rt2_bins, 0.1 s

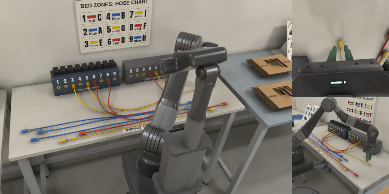R 477 -471 49, 0 0 -100, -99 -10 0, 25. Base. Camera -611 331 1006, 71 -28 -65, -33 -94 6

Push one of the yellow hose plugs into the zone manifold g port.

0 127 128 120 127 127 130 198 128 128 128
